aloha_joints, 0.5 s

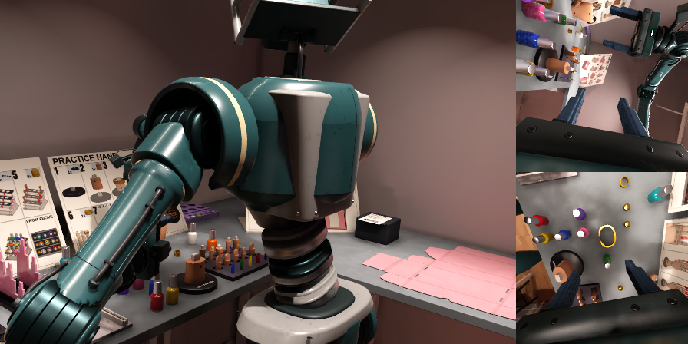R joints 97 21 -108 89 -82 75 -30, 481 -64 175, 0 0 -100, 99 11 0, 77. L joints -12 52 -37 130 137 -16 -19, 291 43 183, 38 -93 0, 0 0 100, 56. Torso joints 454. Base. Camera -479 772 527, 58 -79 -18, -79 -60 7
[-0.218, 0.901, -0.637, 2.269, 2.395, -0.286, -0.326, 0.51, 1.700, 0.362, -1.890, 1.551, -1.439, 1.302, -0.531, 0.70, 0.454, 0.000, 0.000, 0.000]

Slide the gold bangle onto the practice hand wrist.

[-0.218, 0.900, -0.637, 2.269, 2.394, -0.286, -0.327, 0.51, 1.565, 0.229, -1.923, 1.357, -1.499, 1.223, -0.566, 0.60, 0.454, 0.000, 0.000, 0.000]
